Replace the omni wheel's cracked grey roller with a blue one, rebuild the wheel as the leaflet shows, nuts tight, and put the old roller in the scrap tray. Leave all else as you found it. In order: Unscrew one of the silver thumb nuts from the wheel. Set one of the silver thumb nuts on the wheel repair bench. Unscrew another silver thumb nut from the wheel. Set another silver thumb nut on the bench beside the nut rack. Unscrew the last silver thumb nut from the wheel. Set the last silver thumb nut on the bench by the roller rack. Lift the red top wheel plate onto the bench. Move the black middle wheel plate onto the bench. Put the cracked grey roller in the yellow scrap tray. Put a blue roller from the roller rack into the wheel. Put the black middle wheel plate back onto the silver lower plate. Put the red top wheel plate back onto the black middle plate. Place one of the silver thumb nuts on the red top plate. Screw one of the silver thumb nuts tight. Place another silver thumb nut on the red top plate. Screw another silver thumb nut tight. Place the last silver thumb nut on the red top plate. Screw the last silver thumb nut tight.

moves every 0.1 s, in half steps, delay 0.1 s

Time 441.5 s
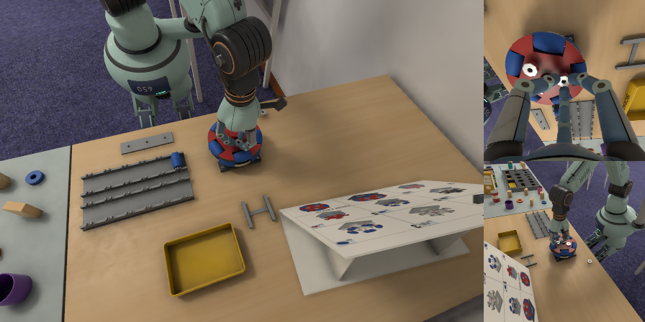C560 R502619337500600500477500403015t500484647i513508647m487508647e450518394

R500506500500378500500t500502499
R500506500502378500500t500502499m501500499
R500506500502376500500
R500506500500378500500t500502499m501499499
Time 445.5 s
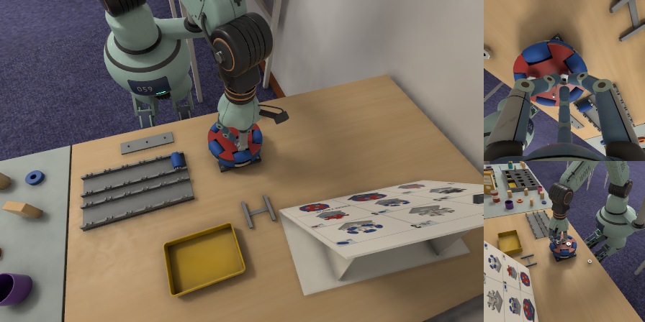C560 R502618337500600500419500441014t500485647i513507646m487508647e450517394

R500500500500620502500
R500500500500620502500
R500500500498610500500
R500500500498568500500
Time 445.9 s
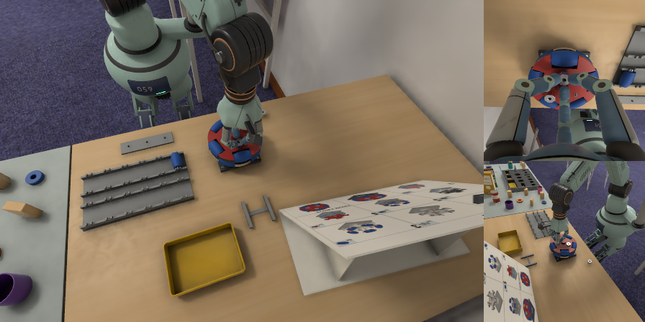C560 R502618337500600500404500528014t500485647i513507646m487508647e450518394

R500500500500526500500
hold
hold
R500508500
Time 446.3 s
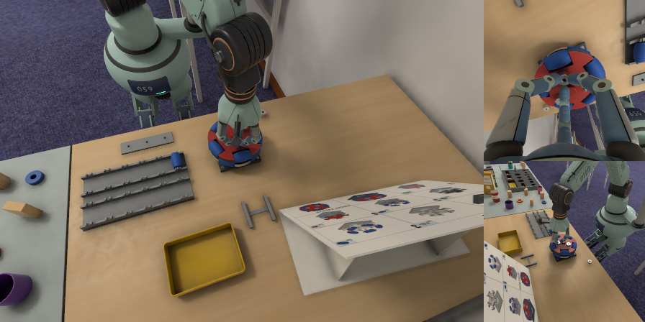C560 R502618337500600500417500556014t500485647i513507646m487508647e449517394

R500516500500492500500
R500512500500450500500
R500508500500406500500
R500508498500384500500
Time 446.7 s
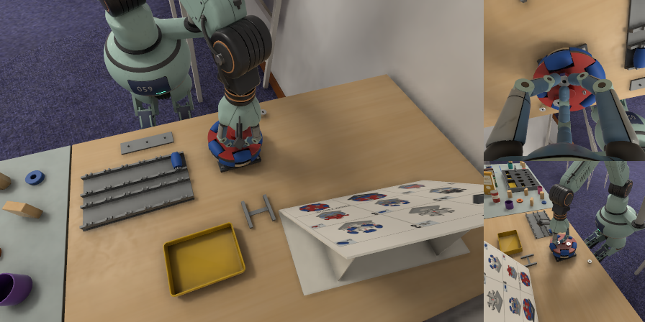C560 R502619337500600500410500543014t500484647i513508646m487507646e450518394

R500506498500380500500t500501500
R500506500502378500500
R500506500502378500500m500502501
R500506500500376500500m500502501
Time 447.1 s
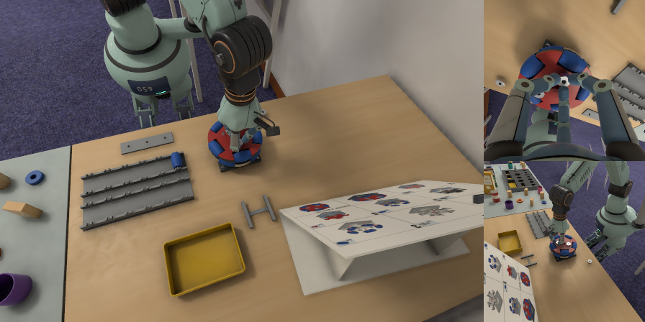C560 R502619337500600500409500459014t500484647i513508646m487506646e450518394

R498506500500378498500
R498506500502378500500i500499501
R498506499502378500500m500502500
R500506500500378500500
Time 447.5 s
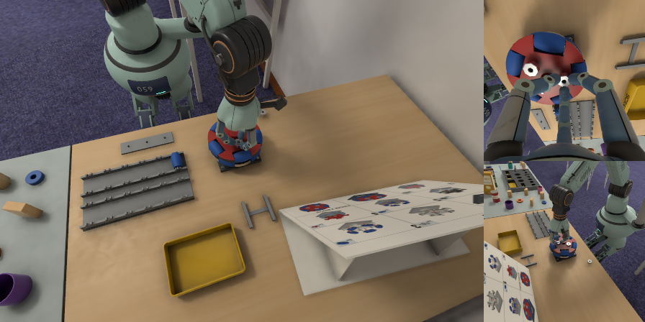C560 R502619337500600500477500403015t500484647i514508647m487508647e450518394

R498506500500378500500t500502499m501501500
R498506499500378500500m501500500
R498506499502378500500
R500506498502376500500i499498500m501499500
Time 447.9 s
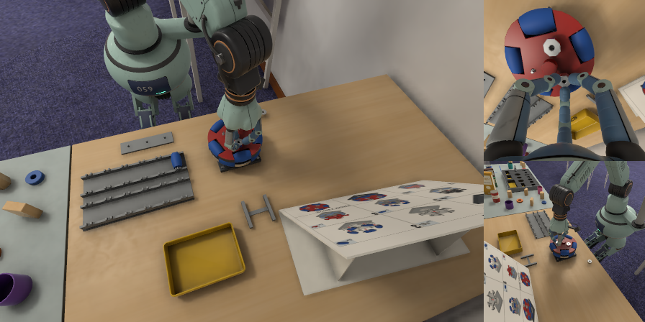C560 R502619337500600500561499421016t500485647i513508647m487509647e450518394

R500506498500376500500i499498499
R500506498500378500500
R500506498500378500500m501499500
R500506498500376500500m501498499
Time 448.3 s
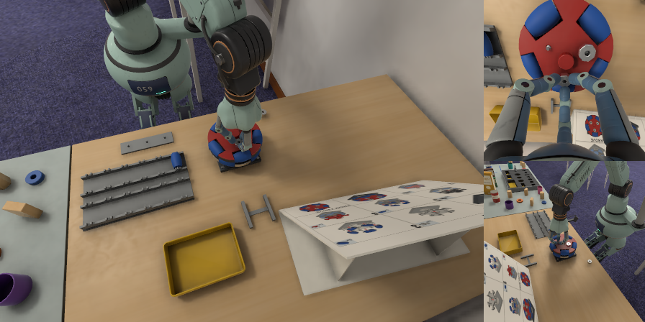C560 R502619337500600500600500498016t500485647i514508647m487509647e450518394

R500506500500376500500i498497499
R500506500500378500500
R500506498500380500500m501498499
R500506498500378500500
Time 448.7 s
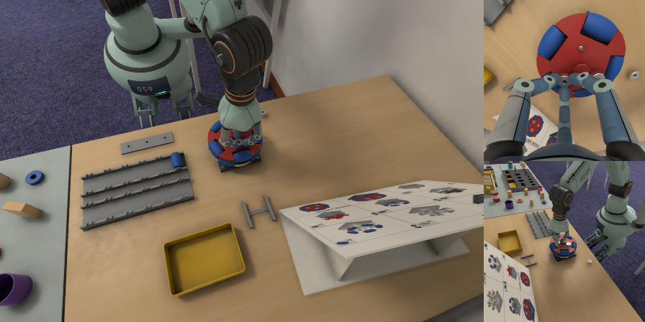C560 R502619337500600500563500578015t500485646i514508647m486508647e450518394

R500506498500378500500m502498499
R500506500501378498500i498497499
R500504500502386500500
R500498500500426500500t500501500m503498499
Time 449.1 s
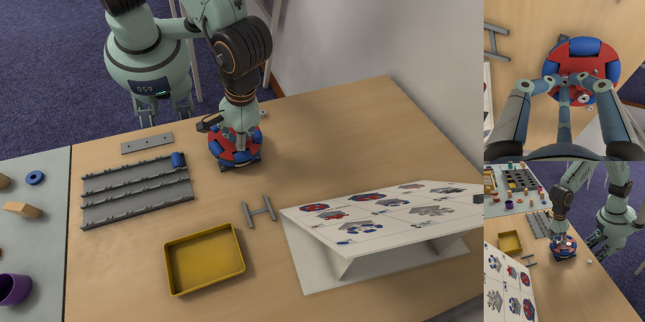C560 R502619337500600500479500598015t500485646i514507647m486508647e450518394

R500490500500482500500t500499500i500499499m502499499
R500490500500544500500i500500499
R500496500500594500500t500498500i502502500m500501499
R500500500498616500500i502503501m498501500
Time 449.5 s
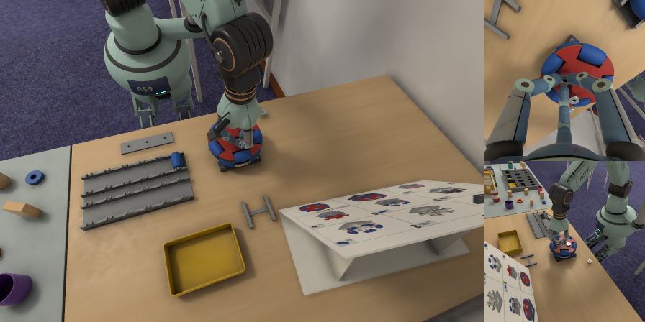C560 R502618337500600500462500593013t500485646i513506646m487507646e450517394

R500500500499620502500m498502501
R500500500500620502500
R500500500500622500500
R500500500500622500500t500505498i494497497m506497497
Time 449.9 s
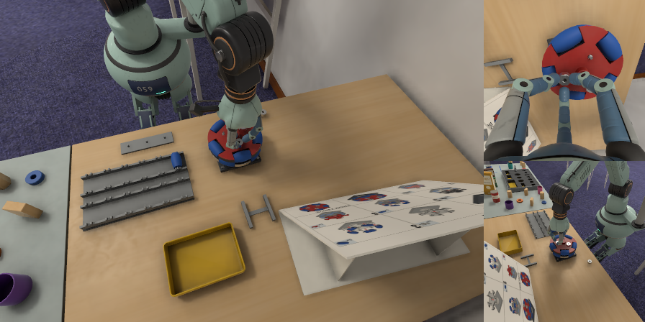C560 R502618337500600500557500582018t500483646i514508646m486509647e449517394

R500500500500620500500t500501500i499500500m501499500
R500500500500620502500t500505498i493496497m508495497
R500500500500620502500t500510496i488492493m513492493
R500500500500622500500t500502499i498499499m502499499
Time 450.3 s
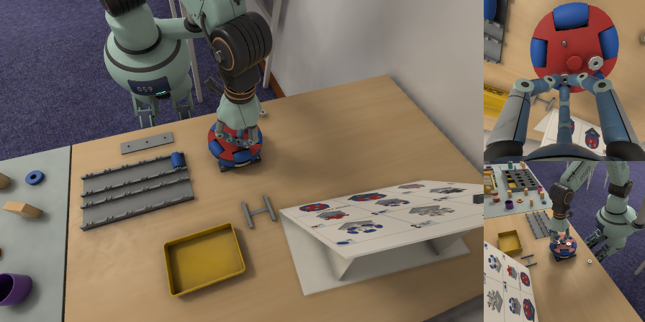C560 R502618337500600500598500518011t500486646i511507645m489507646e449517394

R500500500498620500500t500495502i505503503m494504503
R500500500500622502500t500494503i506504504
R500500500500620500500
R500500498500620500500m498501501
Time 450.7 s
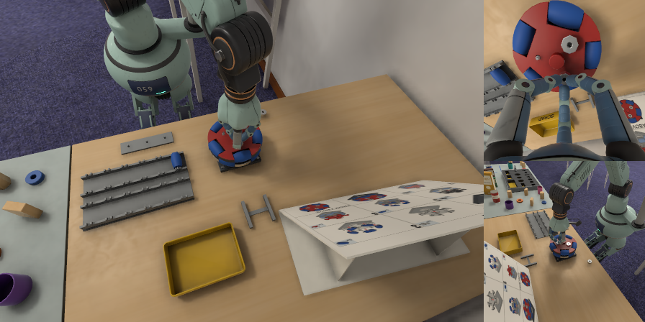C560 R502618337500600500575500434011t500486646i511506646m489507646e450517394

R500500500500620500500
R500500500500620502500
R500500500500620502500
R500500500498620500500
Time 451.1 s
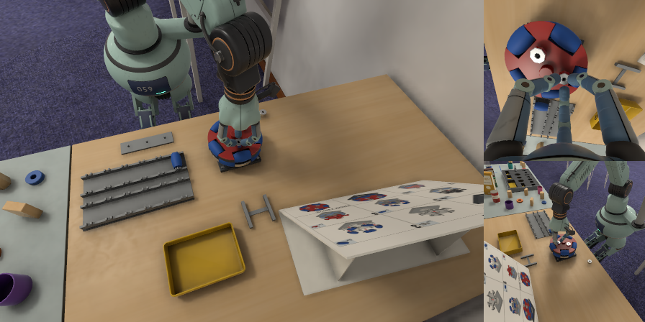C560 R502618337500600500495500400014t500485647i513507647m487508647e449517394

R500500500498620500500
R500500502500622500500
R500500500500620502500
R500500500500620502500
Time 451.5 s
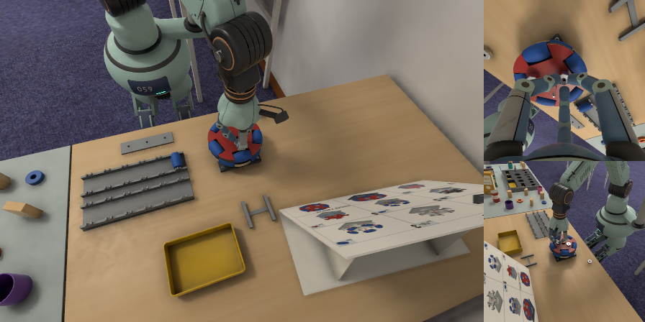C560 R502618337500600500418500442014t500485647i513507647m487508647e449517394

R500500500498620500500
R500500500498620500500
R500500500500614500500
R500500500500568502500
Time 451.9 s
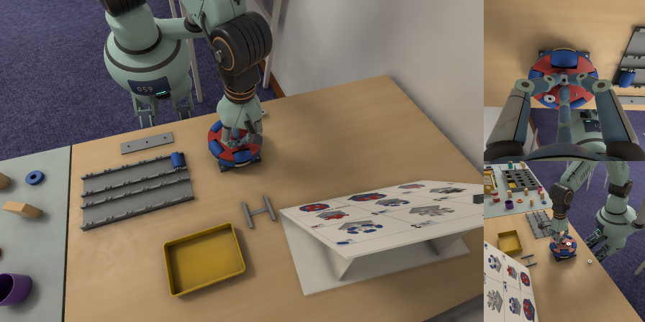C560 R502618337500600500407500538014t500485647i513507647m487508647e449517394

R500500500500526502500
R502500500500504500500
R500500500
R500502500
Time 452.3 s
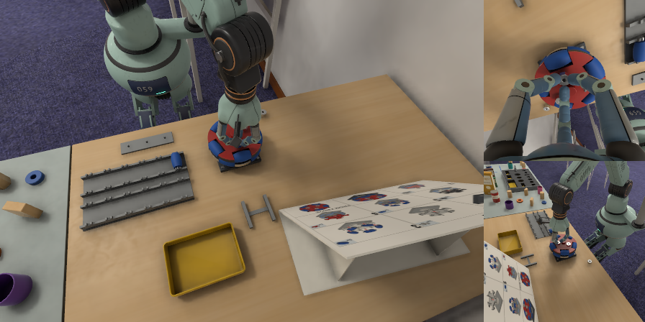C560 R502618337500600500417500556014t500485647i513507647m487508647e450517394

R500508500
R500516500500492500500
R500512500500450500500
R500510500500404500500
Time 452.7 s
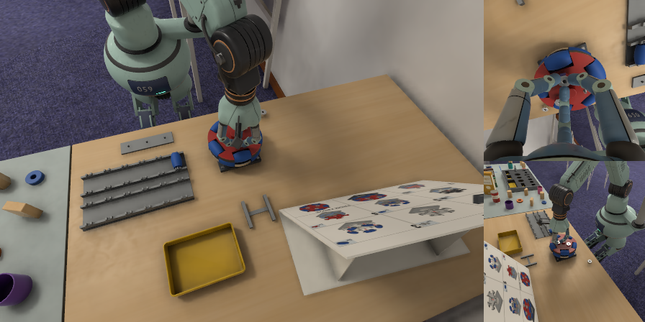C560 R502619337500600500414500550014t500485647i513507646m487507646e450518394

R500510500500382500500
R500508500500380500500i501500500
R500508500502378500500m500502502
R500508500502378500500m499503502
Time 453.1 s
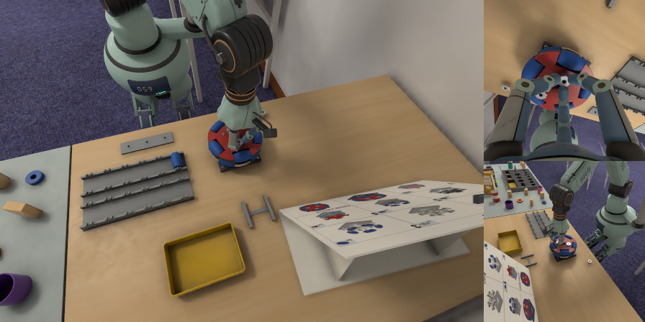C560 R502619337500600500409500458014t500485647i513508646m487506646e450518394

R500508498500378498500
R500508498500380498500i501499501m499504502
R500508500502378500500
R500508500502378500500t500501499
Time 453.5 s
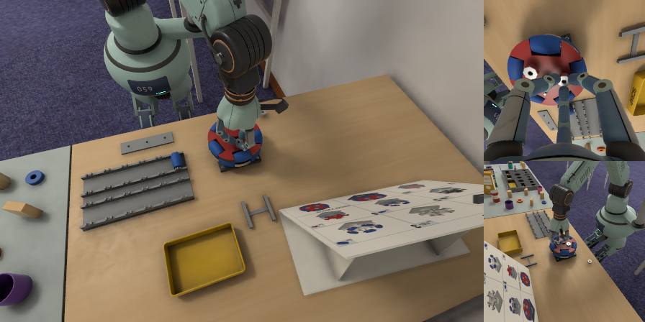C560 R502619337500600500465500406015t500484647i513508647m486508647e450518394

R500506500500376500500
R498506499500378500500
R498506499500378500500
R500506498502378500500t500502500i499499499m502500499
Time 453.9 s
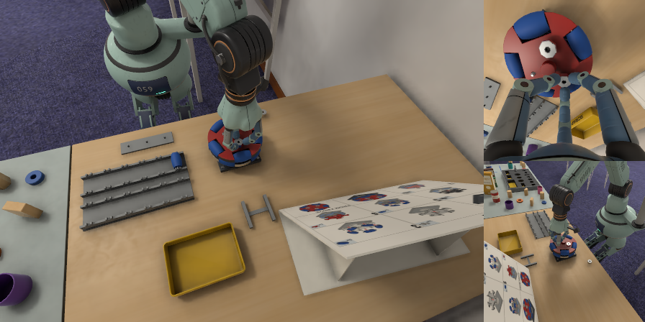C560 R502619337500600500553500415017t500484646i515508647m486510648e450518394

R500506498502380500500i498499499m502499499
R500506498500378500500
R500504498500378500500i497499499m502498498
R500506498500378500500t500501500m502497498
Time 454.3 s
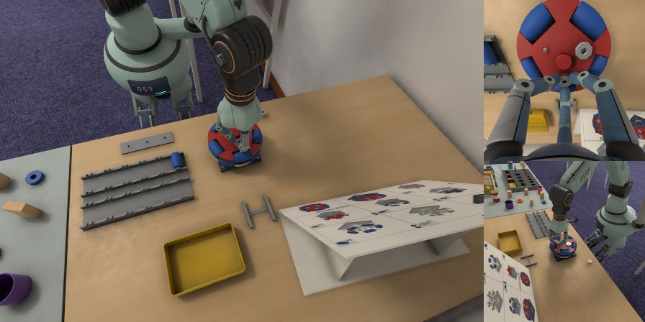C560 R502619337500600500599500488017t500485646i515508647m486510648e450518394

R500506498500378498500
R500504500500376498500i496499499
R500506498500378500500m503497499
R501506498500378500500
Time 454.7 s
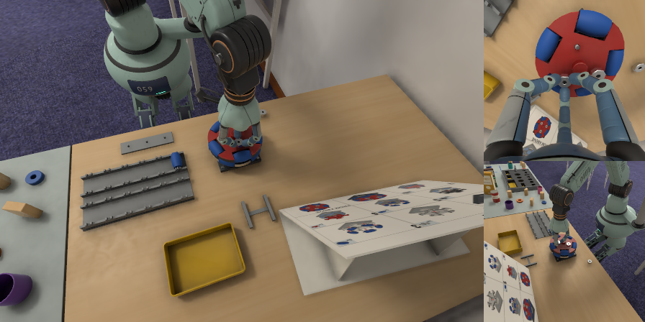C560 R502619337500600500571500570016t500485646i514508647m485509647e450518394

R502504500502380500500m504496499
R502506500502376500500i496497498m504496498
R500506500500378500500
R500504500500386498500m505496497
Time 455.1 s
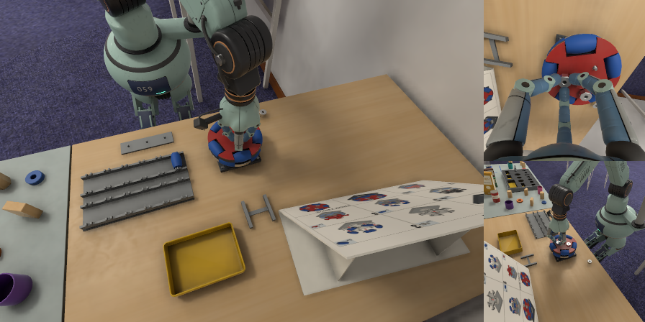C560 R502619337500600500489500599016t500485646i513508647m485508647e450518394

R500498500500428500500
R500492500500480500500t500499501i499499499m503497498
R502492500500544500500t500498500m503499498
R500496500500594500500i502501500m501500499
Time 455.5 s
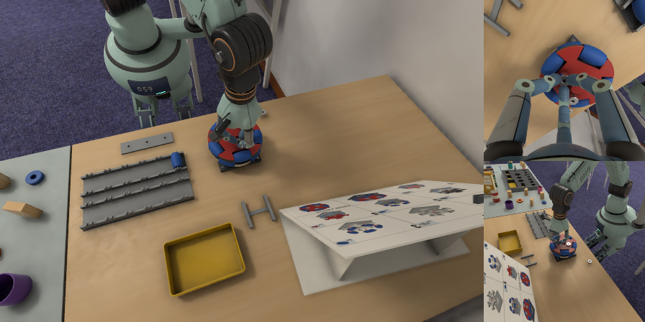C560 R502618337500600500455500589012t500485647i511507646m488506646e450517394

R500498500500616502500i503501501m498502501
R500500500500620502500i503502501m497502502
R500500500500620500500i502501501m497502502
R500500500500622500500t500501500i499500500m500501501
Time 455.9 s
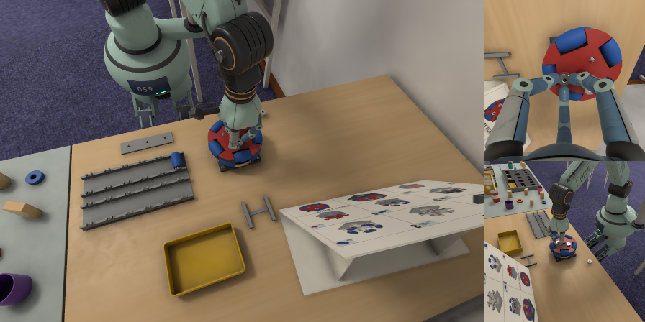C560 R502618337500600500537500593017t500483647i514508646m487507646e450517394

R500500500500620502500t500505498i494497497m506497497
R500500500500620502500t500501500i499500500m501500500
R500500500498620500500t500506498i493496497m507496497
R500500500498618500500t500499501i502501502m498501502
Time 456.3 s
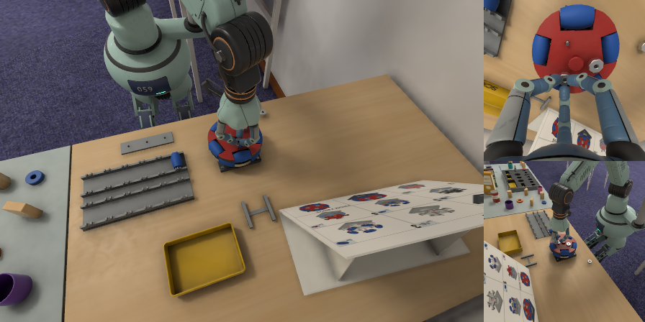C560 R502618337500600500596500528011t500486646i511507645m489507646e449517394

R500500500500618502500i502501501m498501501
R500500500500620502500
R500500500500620500500
R500500500500620500500
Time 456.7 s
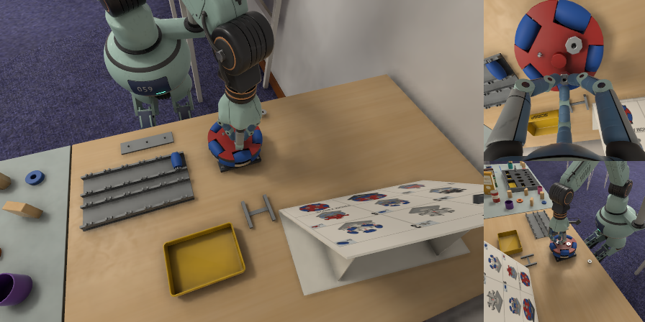C560 R502618337500600500582500442013t500485647i513507646m488507646e450517394

R500500500500620500500
R500500500500620500500
R500500500498620500500
R500500500499622502500
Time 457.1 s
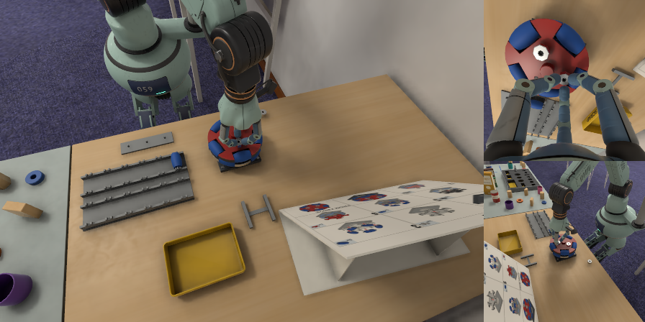C560 R502618337500600500507500400014t500485647i513508646m488507647e449517394

R500500500500620502500
R500500500500620500500
R500500500500620500500
R500500500500622500500
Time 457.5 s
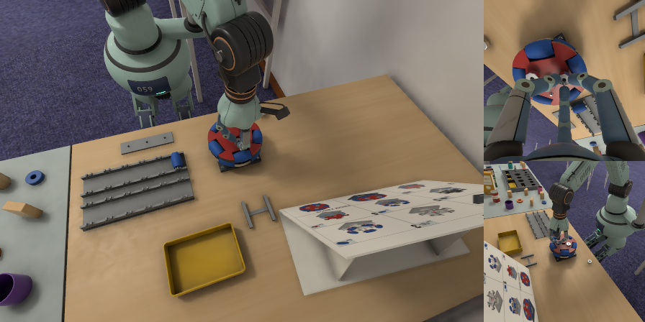C560 R502618337500600500426500432014t500485647i513508646m488507647e449517394

R500500500499622502500
R500500500499620502500
R500500500498620500500
R500500500500612500500
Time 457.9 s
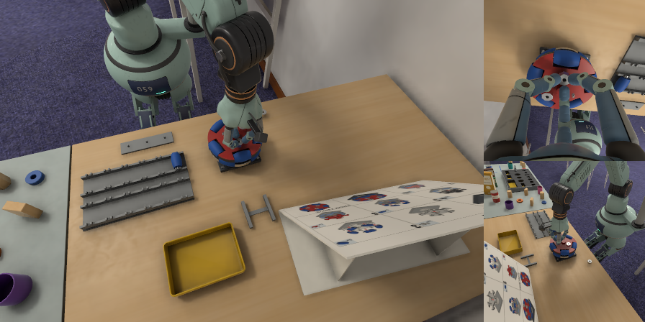C560 R502618337500600500401500516014t500485647i513508646m488507647e450517394

R500500500500572500500
R500500500500526500500
R500500500500504500500
hold
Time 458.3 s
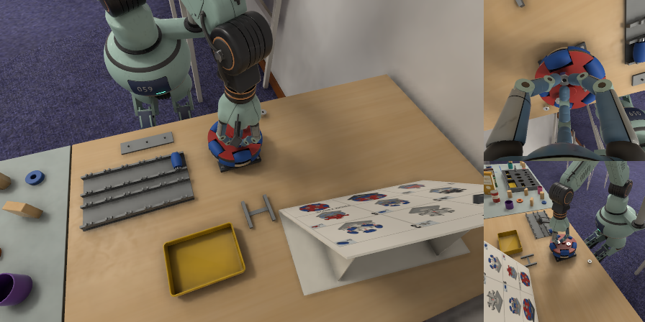C560 R502618337500600500417500556014t500485647i513508646m488507647e449517394

R500502500
R500508500
R500514500500492500500
R500512500500450500500
R500510500500404500500m499500501
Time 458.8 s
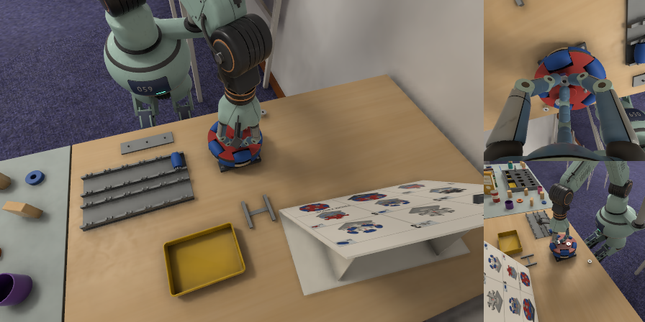C560 R502619337500600500416500554014t500485647i513508646m488507646e450518394

R500508498500384500500
R500508498500380500500m499502502
R500508500500380500500
R500508500500376500500i500499501m499503502
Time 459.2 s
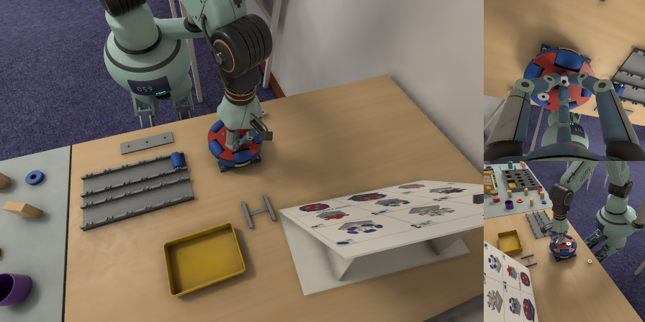C560 R502619337500600500402500480014t500484647i513508646m487506646e450518394

R500508500502376500500m499504502
R500508500502376500500t500501500
R500508498500380500500
R498506500500378500500
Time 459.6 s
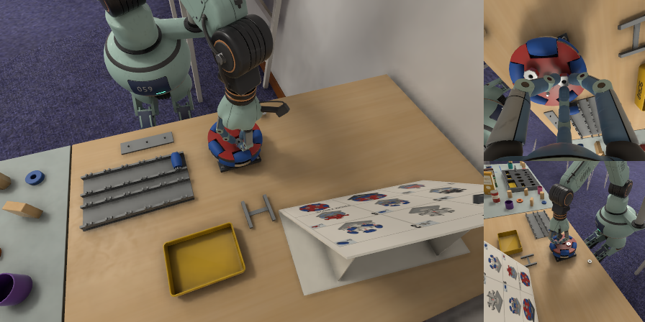C560 R502619337500600500455500411015t500484647i513508647m486508647e450518394

R498506500502376500500
R498506499502378500500t500502499i500498499
R498506499500380500500m501500499
R500506498500378500500
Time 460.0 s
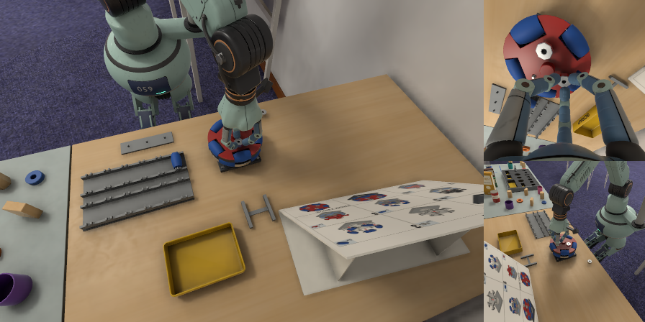C560 R502619337500600500542500409016t500484647i514508647m486509648e450518394

R500506498502378500500m502499499
R500506498502378500500m502498499
R500506498500378500500i498498499
R500506500500378500500
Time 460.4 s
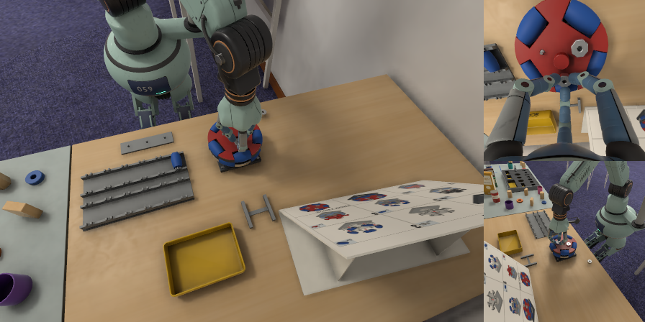C560 R502619337500600500597500477016t500485647i514508647m486510647e450518394

R500506500500378500500m502497499
R500506498500378498500
R500506498500378498500
R500506498500380500500i497498500m502497499
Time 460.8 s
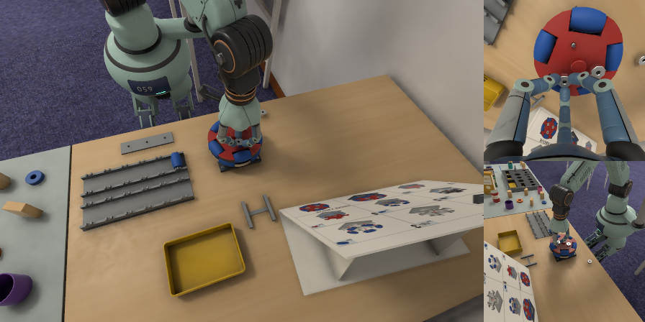C560 R502619337500600500578500562016t500485646i514508647m486509647e450518394

R500506500500378500500t500502500
R500506500500378500500m503496498
R500506500500378500500
R502504500502386500500i498498499m504496498
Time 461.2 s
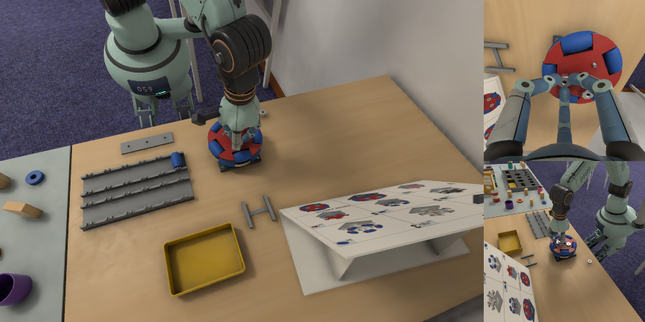C560 R502619337500600500501500600016t500485647i513508647m485509647e450518394

R502498500502428500500m505496498
R500492500500480500500t500500499i500499498m503498498
R500492500500544500500m502499498
R500496500500594500500t500498500i502501500
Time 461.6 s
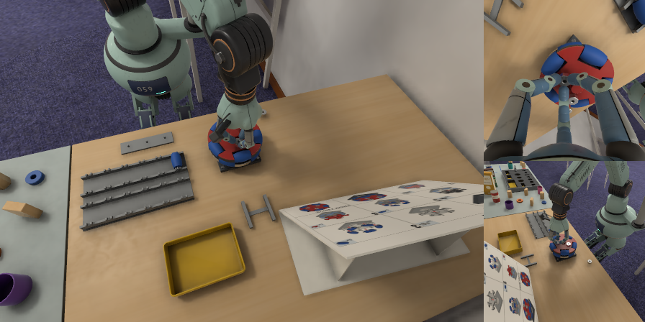C560 R502618337500600500451500587012t500486647i512507646m487506646e450517394

R500500500500616502500m498502501
R500500500500620502500t500498500m497503501
R500500500499620502500t500499500m497503501
R500500500498622500500t500501500m499501501
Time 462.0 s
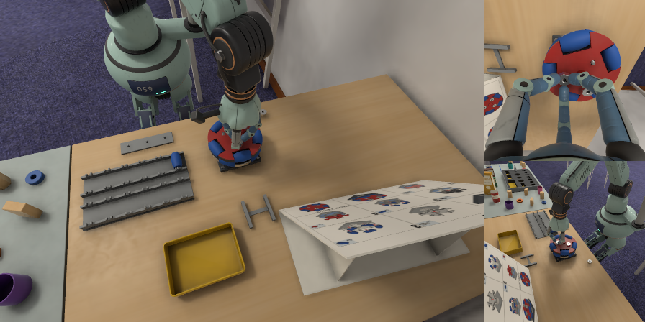C560 R502617337500600500526500597015t500484646i514508646m487507646e449517394

R500500500500620500500t500505498i495497497m505497498
R500500500500620500500t500502500i499500500m501499500
R500500500500620502500t500505498i493496497m506497497
R500500500500620502500t500498501i502502501m498501501
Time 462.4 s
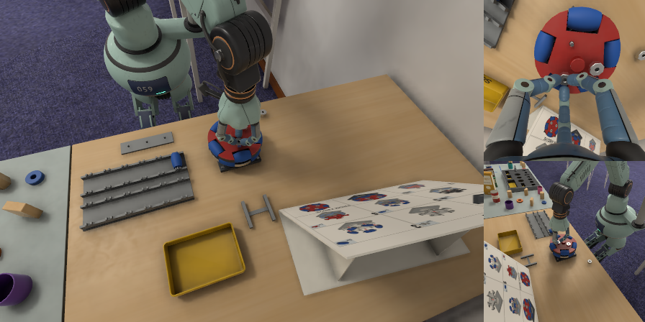C560 R502617337500600500592500539011t500486645i511506645m488507645e449517395

R500500500500622500500t500504498i495497497m506497497
R500500500500620500500t500497501i503502502m497502502
R500500500500620502500t500498501
R500500500500622502500t500497502
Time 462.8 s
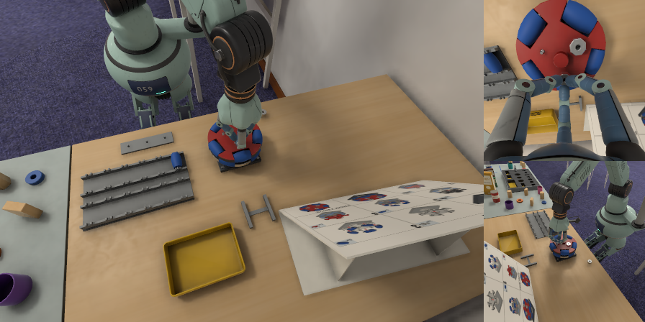C560 R502617337500600500588500453006t500488645i509505644m491505644e449517395

R500500500498620500500i502501501
R500500500498618500500
R500500500500620500500
R500500498500622500500
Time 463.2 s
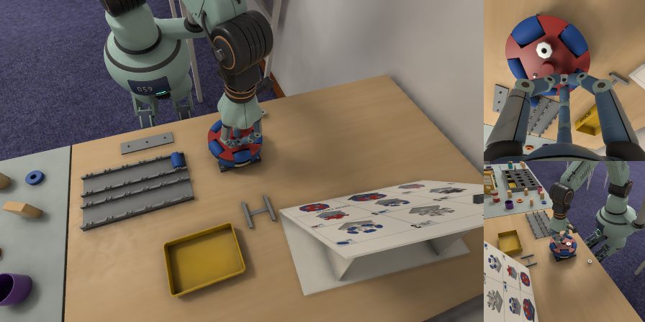C560 R502617337500600500518500402014t500485647i513507646m487508646e449517395

R500500498500620500500
R500500500500620502500
R500500502500620502500
R500500502498620500500
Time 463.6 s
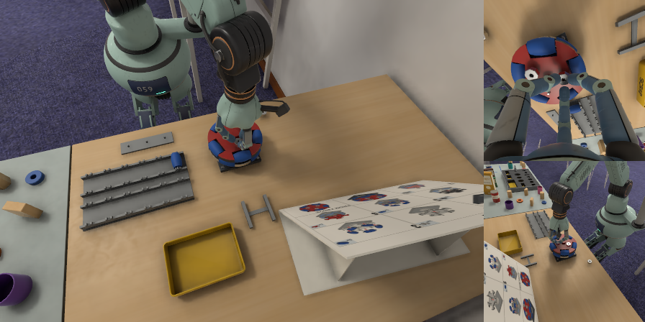C560 R502617337500600500434500425014t500485647i513507646m487508646e449517394

R500500500498620500500
R500500500500620500500
R500500500500620502500
R500500500500612502500
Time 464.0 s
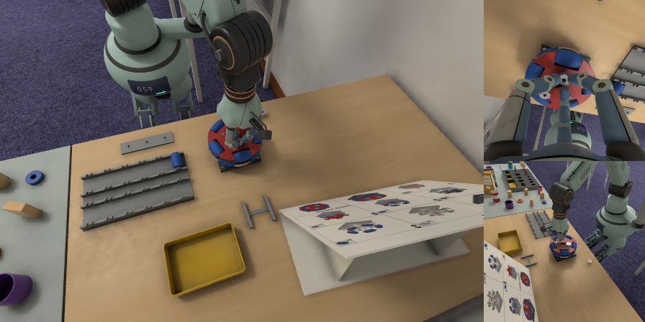C560 R502617337500600500400500505014t500485647i513507646m487508646e449517394

R500500500500570500500
R500500500500526500500
hold
hold
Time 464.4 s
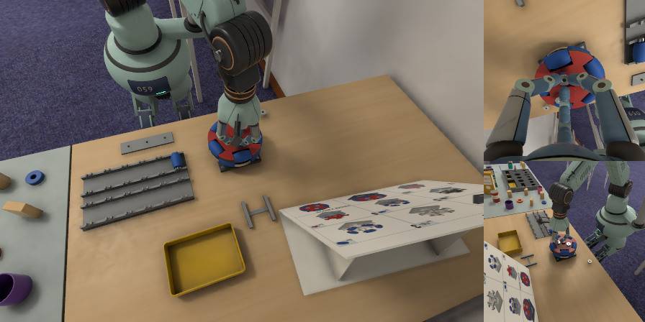C560 R502617337500600500417500556014t500485647i513507646m487508646e449517394

R500508500
R500514500500492500500
R500512500500450500500
R500506500500404500500
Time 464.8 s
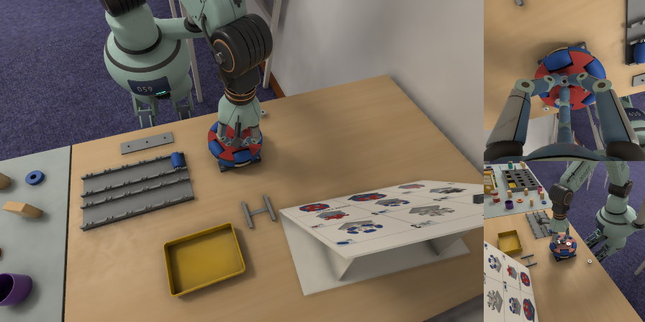C560 R502619337500600500416500554014t500485647i512507646m487508646e450518394

R500506500500382500500
R500506500500378500500
R500506500502380500500
R500504500502378500500m502500501
